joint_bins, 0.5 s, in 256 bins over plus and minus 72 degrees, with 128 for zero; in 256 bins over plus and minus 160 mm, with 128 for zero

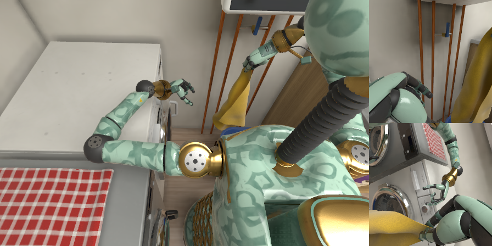R joints 94 21 126 84 103 88 132, 405 -2 999, 35 11 -93, -33 95 -1, 0, tips 12 34 105, 14 45 106, 5 38 53. L joints 125 91 56 121 116 40 -154, 368 186 896, -9 -70 -71, -99 13 0, 32, tips 12 -9 105, 12 -70 105, 5 -37 62. Torso joints 572. Camera -115 217 1439, 56 -1 -83, 1 -100 2

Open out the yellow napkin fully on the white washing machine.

129 133 117 120 154 141 89 0 128 128 128 128 128 128 128 128 128 128 128 128 128 128 128 128 101 128 128 128 128 128 128 128 128 128 129
